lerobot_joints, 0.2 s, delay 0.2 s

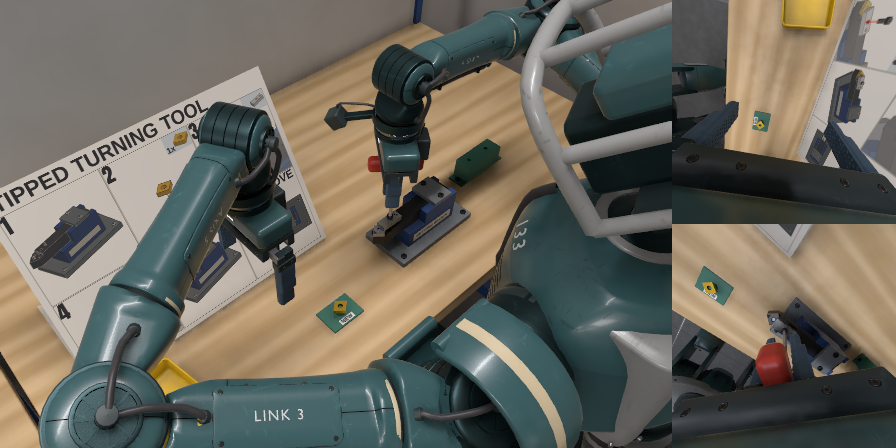R joints 98 19 -82 108 -79 97 -141, 365 -14 134, 0 0 -100, 78 -63 0, 17. L joints 121 59 -100 120 -68 97 -30, 365 237 176, 0 0 -100, 100 -1 0, 110. Torso joints 329. Base. Camera -57 495 785, 49 -46 -74, -68 -73 1
{"right_j1.pos": 98.4, "right_j2.pos": 19.0, "right_j3.pos": -82.5, "right_j4.pos": 107.7, "right_j5.pos": -79.0, "right_j6.pos": 97.2, "right_j7.pos": -141.4, "right_grip.pos": 15, "left_j1.pos": 121.2, "left_j2.pos": 59.4, "left_j3.pos": -100.5, "left_j4.pos": 119.6, "left_j5.pos": -68.0, "left_j6.pos": 96.7, "left_j7.pos": -30.3, "left_grip.pos": 100, "t1.pos": 329.3, "forward.pos": 0.0, "left.pos": 0.0, "turn_left.pos": 0.0}

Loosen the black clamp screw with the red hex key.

{"right_j1.pos": 101.3, "right_j2.pos": 19.4, "right_j3.pos": -85.0, "right_j4.pos": 107.5, "right_j5.pos": -77.0, "right_j6.pos": 95.0, "right_j7.pos": -101.6, "right_grip.pos": 0, "left_j1.pos": 121.1, "left_j2.pos": 59.5, "left_j3.pos": -100.5, "left_j4.pos": 119.8, "left_j5.pos": -68.2, "left_j6.pos": 96.6, "left_j7.pos": -30.3, "left_grip.pos": 100, "t1.pos": 330.8, "forward.pos": 0.0, "left.pos": 0.0, "turn_left.pos": 0.0}
